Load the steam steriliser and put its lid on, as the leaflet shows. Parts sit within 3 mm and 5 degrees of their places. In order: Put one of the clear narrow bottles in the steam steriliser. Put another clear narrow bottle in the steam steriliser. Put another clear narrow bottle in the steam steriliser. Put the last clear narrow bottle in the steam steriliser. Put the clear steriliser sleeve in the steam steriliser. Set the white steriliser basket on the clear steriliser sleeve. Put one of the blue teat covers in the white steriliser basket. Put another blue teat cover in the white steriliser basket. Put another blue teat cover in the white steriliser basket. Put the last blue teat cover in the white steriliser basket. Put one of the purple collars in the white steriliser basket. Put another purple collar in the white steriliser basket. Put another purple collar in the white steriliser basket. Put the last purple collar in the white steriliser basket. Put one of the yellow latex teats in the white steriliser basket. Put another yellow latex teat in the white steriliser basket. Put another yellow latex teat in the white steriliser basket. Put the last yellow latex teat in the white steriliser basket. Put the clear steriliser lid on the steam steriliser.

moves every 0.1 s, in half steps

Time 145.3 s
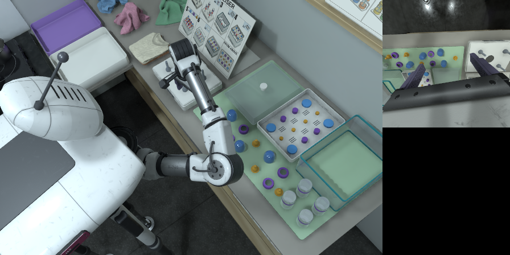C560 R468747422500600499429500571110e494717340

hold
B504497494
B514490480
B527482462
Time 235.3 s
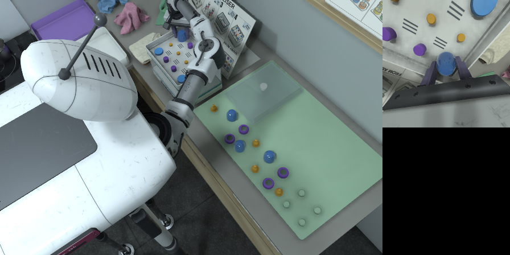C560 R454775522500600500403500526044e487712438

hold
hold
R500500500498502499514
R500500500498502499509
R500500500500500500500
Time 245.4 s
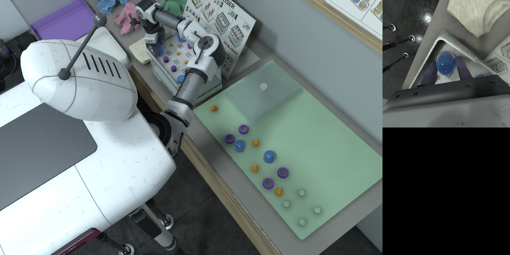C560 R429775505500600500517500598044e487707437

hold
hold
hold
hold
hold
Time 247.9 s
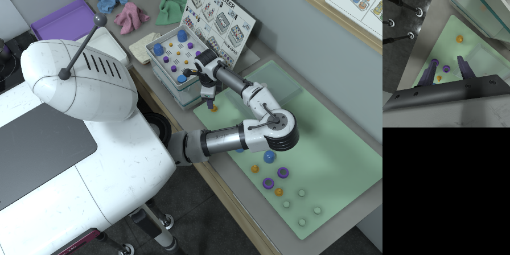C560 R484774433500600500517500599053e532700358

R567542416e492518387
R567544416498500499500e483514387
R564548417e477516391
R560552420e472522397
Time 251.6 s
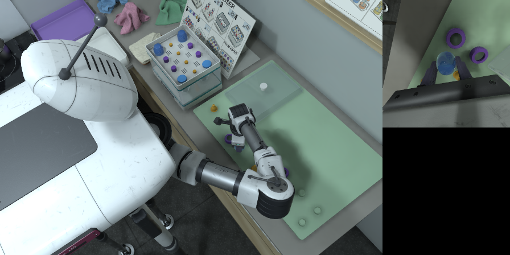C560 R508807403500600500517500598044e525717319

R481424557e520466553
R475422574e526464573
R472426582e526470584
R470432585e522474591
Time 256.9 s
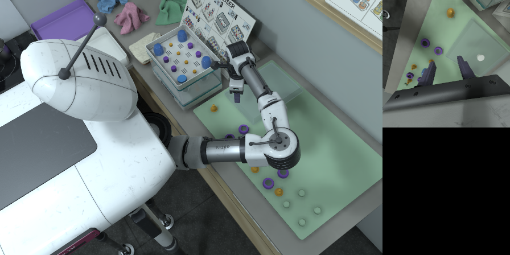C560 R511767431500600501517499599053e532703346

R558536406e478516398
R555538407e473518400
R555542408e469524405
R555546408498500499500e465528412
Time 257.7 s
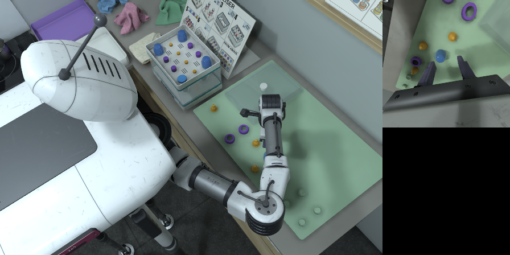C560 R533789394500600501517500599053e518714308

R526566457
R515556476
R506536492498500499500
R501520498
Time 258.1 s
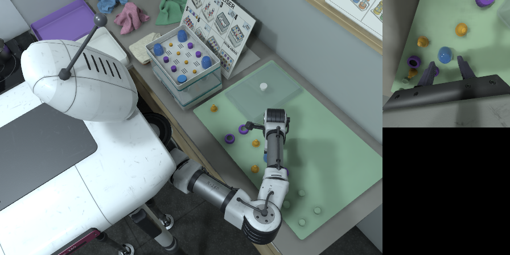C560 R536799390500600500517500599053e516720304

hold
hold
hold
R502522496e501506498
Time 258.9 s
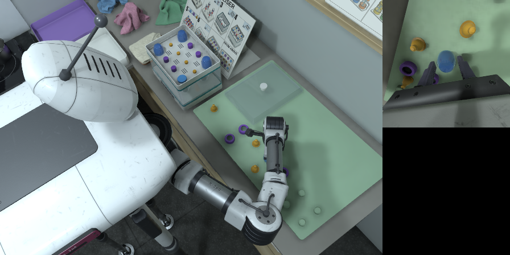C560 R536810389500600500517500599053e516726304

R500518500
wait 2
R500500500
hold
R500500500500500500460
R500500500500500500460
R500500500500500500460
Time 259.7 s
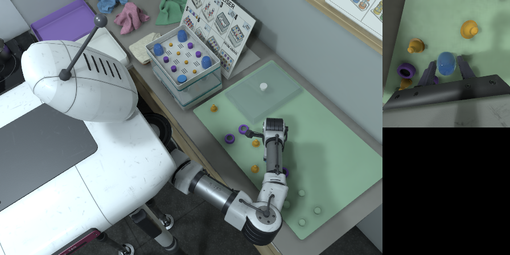C560 R536812389500600500517500599053e516727305

hold
R500500500500500500490
R500500500500500500490
R500500500500500500490
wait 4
R497478501
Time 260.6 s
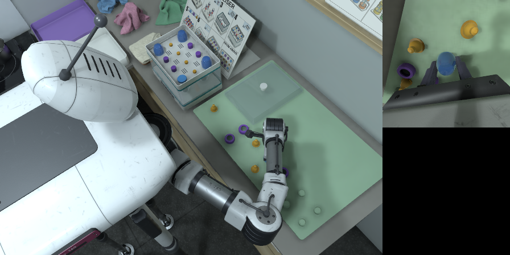C560 R536811389500600500517500599044e516727305

R492454507e502470501
R477434522e509462509
R458426540
R443428553
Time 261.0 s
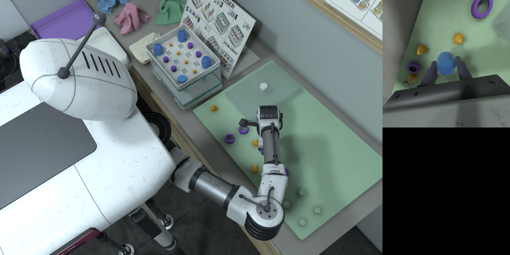C560 R530797395501600500517500599044e518720306

R435436561e529470544
R431440565e534470557
R427446568e536476562
R427450570e536476571
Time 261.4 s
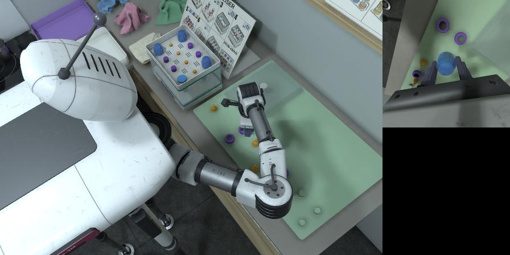C560 R515784409501600499517500599044e524714318

R425454569e534478579
R424456571e533480587
R424460571501500503500e527480596
R423462573e522476602
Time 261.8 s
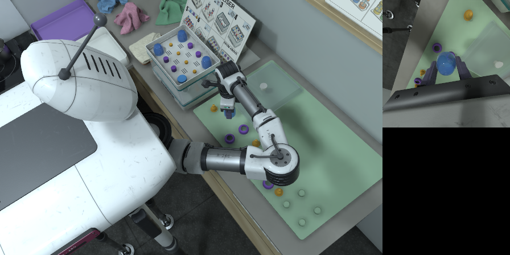C560 R499775423500600499517501598044e531709337

R423464573
R421466574
R421468574
R421472574e492478615
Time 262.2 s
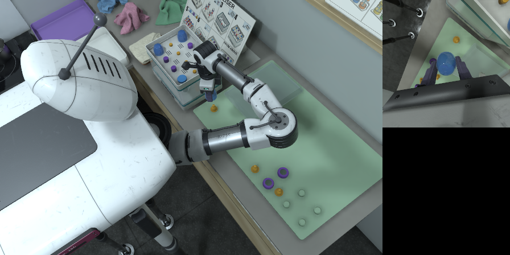C560 R482768439500600499517501598044e533705362

R421474574e480474616
R421478574
R421482574
R421492572
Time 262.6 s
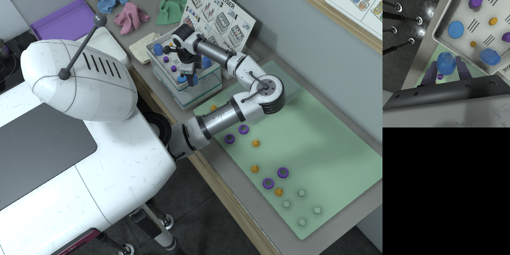C560 R465764455500600499517501598044e528701387

R428500566
R446514550e469504567
R465526533e482506540
R484528515
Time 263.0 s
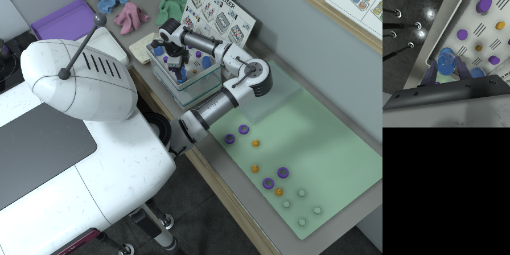C560 R454767464500600499517501599044e521702403

R496520505
R500510500
hold
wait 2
R500502500
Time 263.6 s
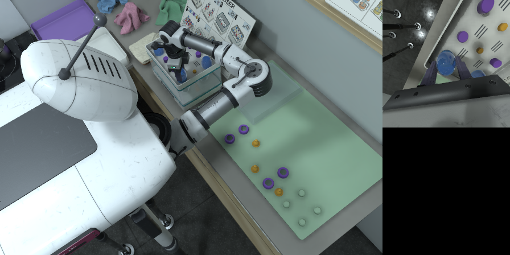C560 R454769465500600499517501599044e521703404

R500504500
R500514500502498501500
R502526501
R502526501
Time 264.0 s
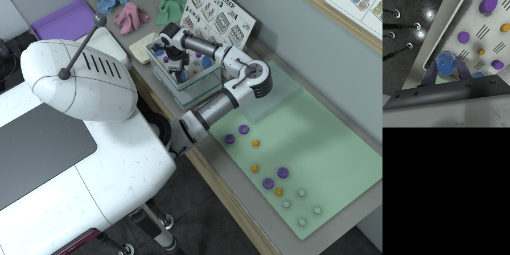C560 R455772465500600500516500599044e521705404

R500520500
R500512500
R500506500
hold
hold
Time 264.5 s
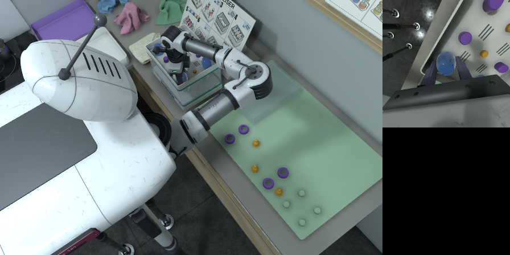C560 R455775465500600500516500599044e521706404

R500502500500500500514
R500502500500500500509
hold
hold
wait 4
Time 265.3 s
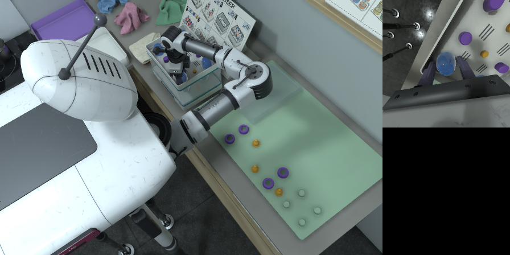C560 R455775465500600500516500599053e521706404

R500476500
R502450496e497470492
R510430487
R523426473
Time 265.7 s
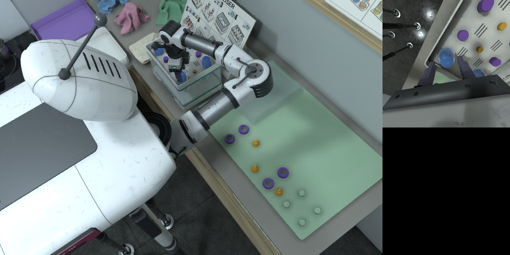C560 R455766464500600500516500599053e521701402

R545460448
R562504427e539502408
R568534417e541514395
R568544417
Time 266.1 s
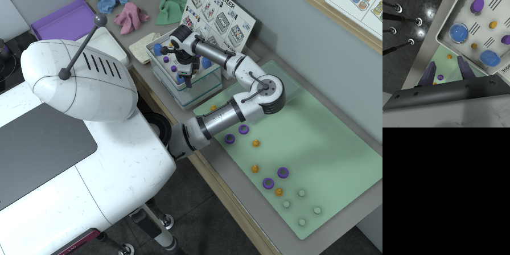C560 R467764450500600501516499599053e529701384

R567550420498500499500
R566554422
R565558424e512530391
R563560423e502522389
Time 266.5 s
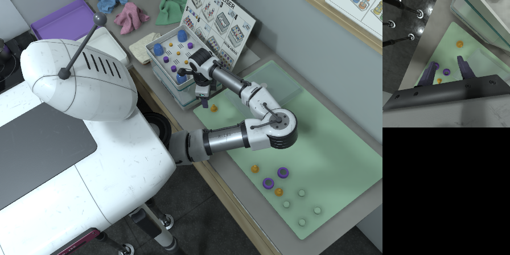C560 R481776433500600500516500599053e534708360

R562562425
R561564429
R556566435
R549568441
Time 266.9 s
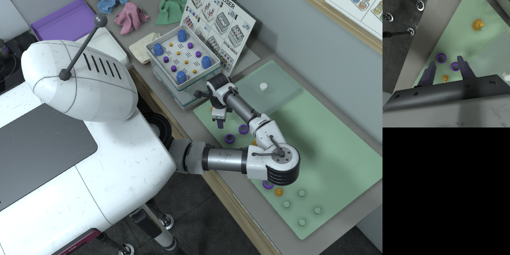C560 R492788419499600500516500599053e532714337

R536560455e485520447
R521550472e492514470
R510534487
R504520495
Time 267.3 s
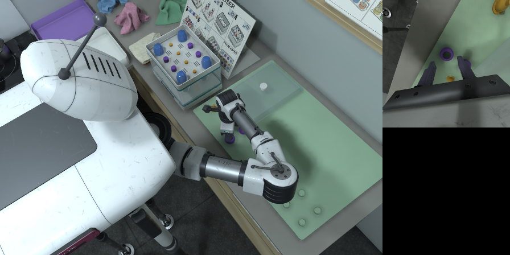C560 R499800411499600500516500599053e529719329

R502508501
hold
R500500500
hold
R500500500
hold
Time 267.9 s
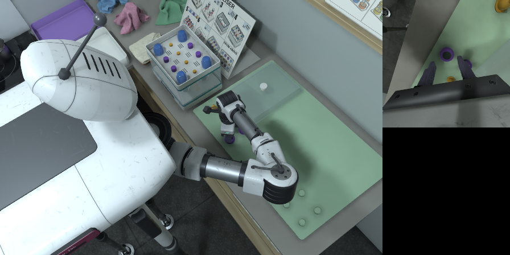C560 R499801411500600500516500599053e529719329

R499512502500500500503
R499532502
R499546502
R500548500
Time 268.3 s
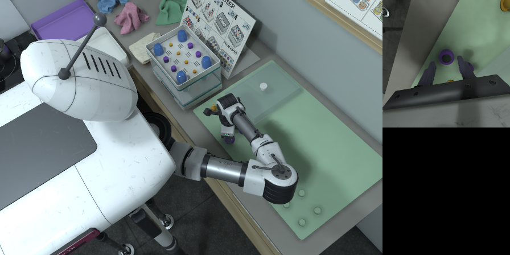C560 R499807411499600500516500599053e530723330

R500538500498500499503
R500520500498500499494e504506506
R500508500e502498505
hold
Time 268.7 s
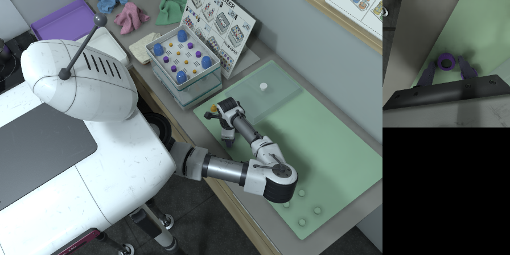C560 R499813411500600499516501599056e530726332

R500500500502500501504
hold
hold
hold
hold
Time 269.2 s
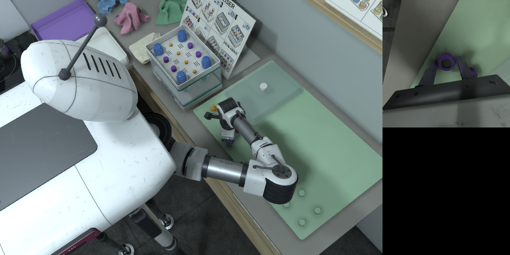C560 R499813411499600500516500599050e530726331

R500500500500500500460
R500500500500500500460
R500500500500500500490
R500500500500500500490
R500500500500500500490
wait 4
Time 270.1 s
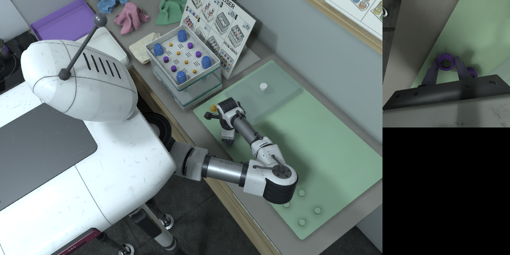C560 R499813411499600500516500599041e530726331

R500476500
R498450504
R493424516500498500500
R488408532e507452534
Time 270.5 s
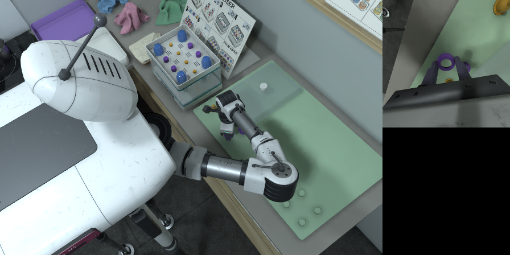C560 R498800414499600500516500599041e530721331

R481406551498496499500e515448555
R476410564500494500500e514456572
R471418575e512464585
R469426583500496500500
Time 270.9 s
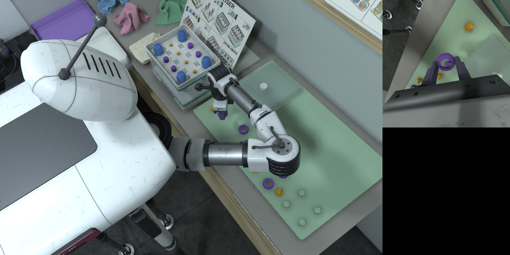C560 R493782427500600500513500599041e533711345

R467434588500494500500
R465440592
R464446594500496500500e492474606
R463450597502494501500e483472604
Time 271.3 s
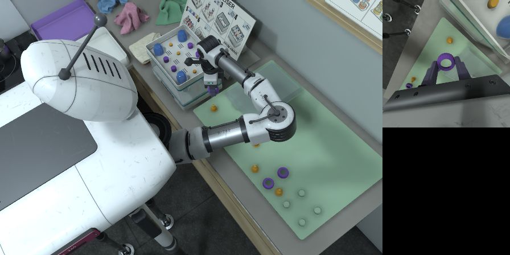C560 R486769447500600499509501600041e533706368

R464456600502494501500e477478604
R464460600502496501500e472482601
R463466602500496500500
R460470603500496500500
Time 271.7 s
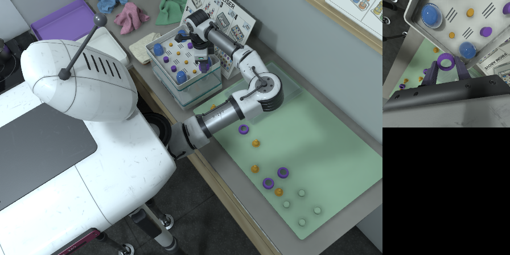C560 R478761469500600499505501600041e527702390

R460476603503494499500
R461482605503494499500e446494594
R463490606e441498592
R463498606503496499500e438508588
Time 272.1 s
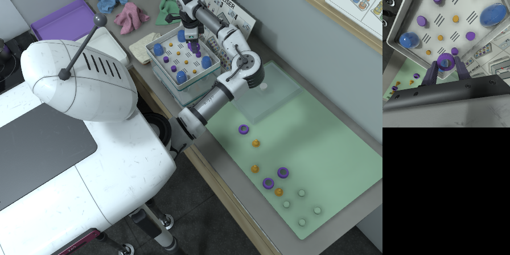C560 R469758491500600499502501600041e516701411

R464512600503496499500e437516581
R469528589e439522571
R477542564e455526550
R490546537e477526527
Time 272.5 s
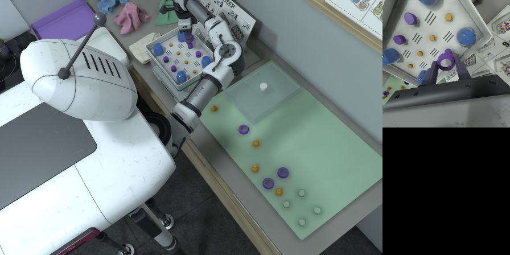C560 R463764508500600499501501600041e503706426

R497538516e493522510
R500524504e498510504
R500514500500498500500
hold
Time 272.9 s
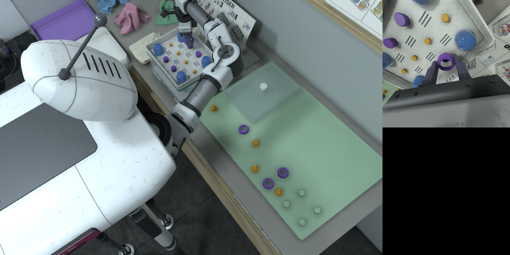C560 R463769509500600500500500600041e502709428

hold
hold
R501518498
R502536496
R502538496
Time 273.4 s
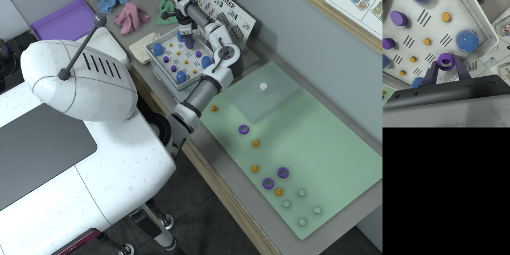C560 R463772509500600500500500600041e502711428

R501528498
R500516500
R500508500
hold
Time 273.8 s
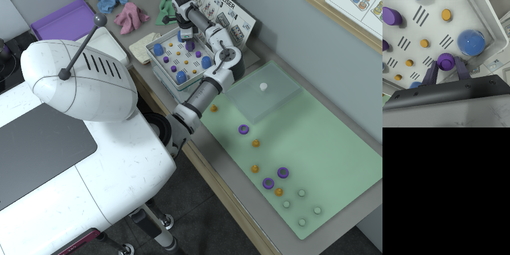C560 R463776508500600500500500600041e503713428

hold
R500500500500500500514
R500500500500500500509
hold
hold
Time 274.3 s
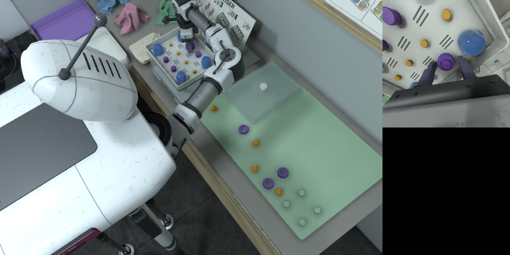C560 R463777508500600500500500600055e503713428

hold
hold
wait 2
R500478500
R504452495
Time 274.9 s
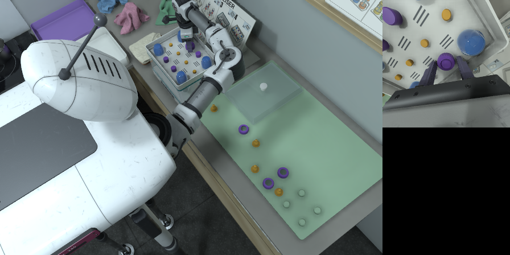C560 R463775508500600500500500600050e503712428

R514430478e517458477
R524422456e532452459
R537436433e550460439
R550462415e561474422
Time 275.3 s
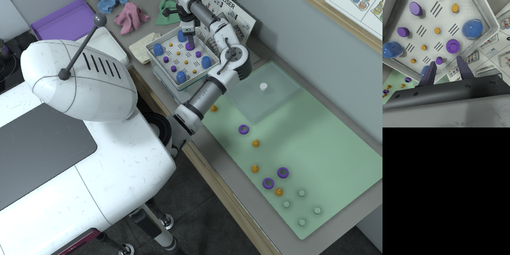C560 R468760500500600500500500600050e509704419

R555488407e566488413
R557506403e562494407
R557518403
R556526405
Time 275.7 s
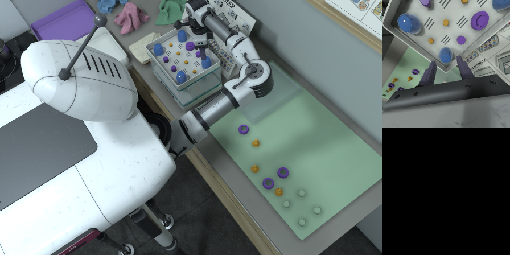C560 R480760480500600501500499600050e523702400

R554532406
R553538408e538514401
R555542408e532516400
R554546410e525520401
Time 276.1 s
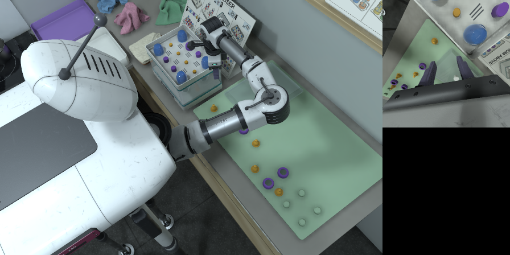C560 R491767460500600500500500600050e531706378

R551550411e518524403
R550552413e511524402
R550554415e506524400
R549558417e500526403
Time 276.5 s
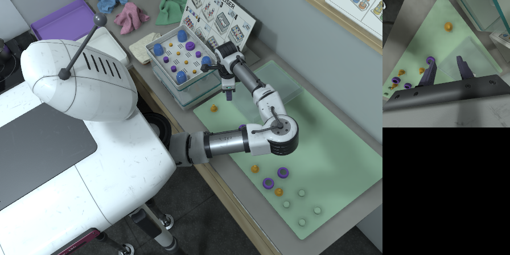C560 R502778441500600501500499600050e534711357

R548564418e494530412
R545568424e490528414
R537566438
R529562451
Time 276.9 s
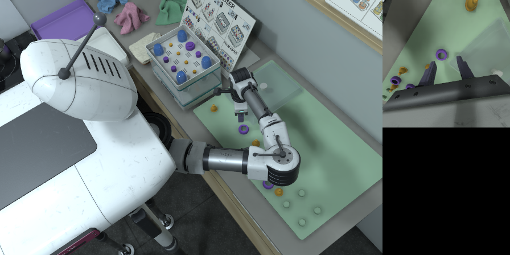C560 R511792425499600500500500600050e532717339

R517552472
R508540488
R502524496
hold
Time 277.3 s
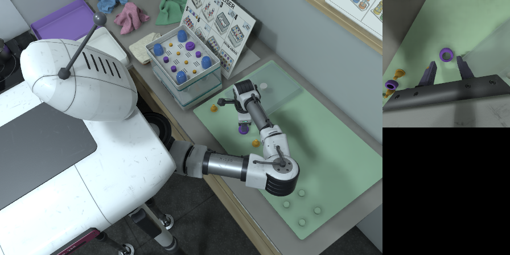C560 R513801422499600500500500600050e531722335

hold
R502500501
hold
hold
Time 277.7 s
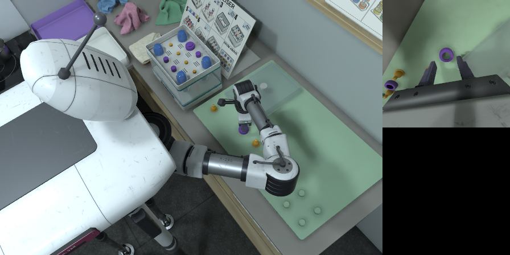C560 R514802422500600500500500600050e531722335

R500522500
R502544501e501520512
R502550501e501522512
R502542501
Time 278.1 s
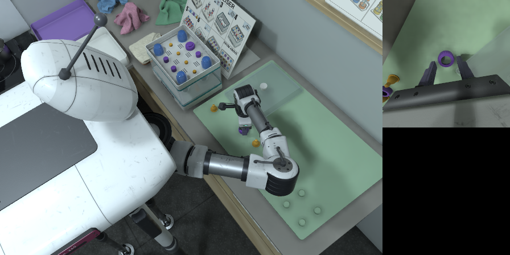C560 R514810422499600500500500600050e532725336

R500528500
R500514500
hold
hold
hold
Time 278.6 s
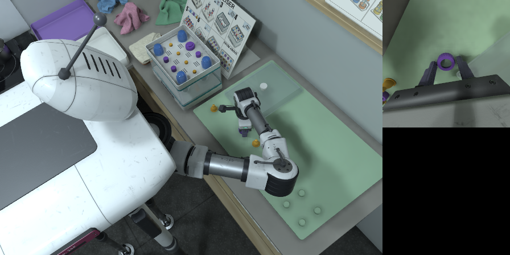C560 R514813422499600500500500600050e532728337

R500500500498500499460
R500500500498500499460
R500500500500500500460
hold
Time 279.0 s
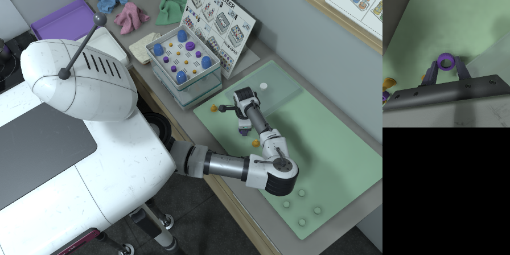C560 R514813422500600500500500600041e532728337

R500500500500500500490
R500500500500500500490
R500500500500500500490
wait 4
R500478500
R497450503
